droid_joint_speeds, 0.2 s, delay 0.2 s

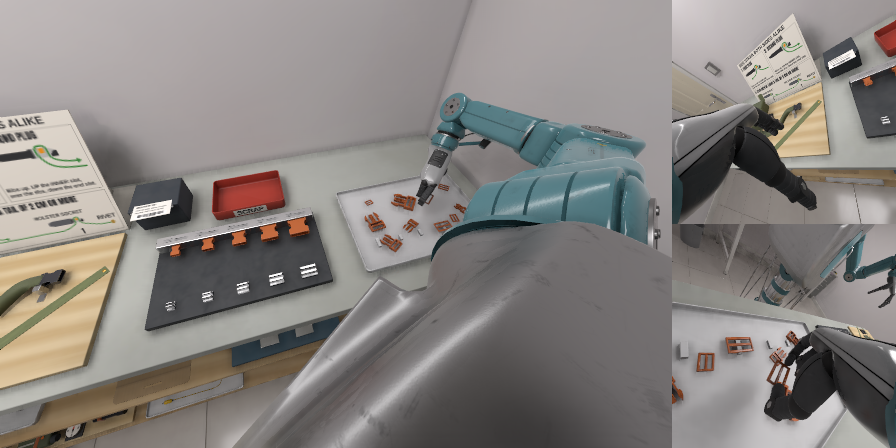R joints -34 72 34 74 109 -99 -122, 234 -574 55, 0 -1 -100, -11 99 -1, 20, tips 17 22 106, 17 71 108, 6 44 65. L joints 51 36 -24 129 41 -114 44, 462 226 227, 0 0 -100, -100 0 0, 96, tips 15 12 123, 21 -106 124, 4 -106 125. Torso joints 333. Base. Head -49 52. Camera 109 -57 532, 41 -47 -78, -75 -66 0

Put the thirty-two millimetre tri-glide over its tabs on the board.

[-0.07, -0.27, 0.19, 0.71, -0.09, 0.24, 0.76, 0.95, 0.000, 0.000, 0.000, -0.003, -0.005, -0.004, 0.000, 0.002, -0.007, 0.00, 0.00, 0.00, 0.00, 0.00, 0.00, 0.00, 0.00, 0.000, 0.000, 0.000, 0.000, 0.000, 0.000, 0.000, 0.000, 0.000, 0.000, 0.000, 0.000, 0.00, 0.00, 0.00]
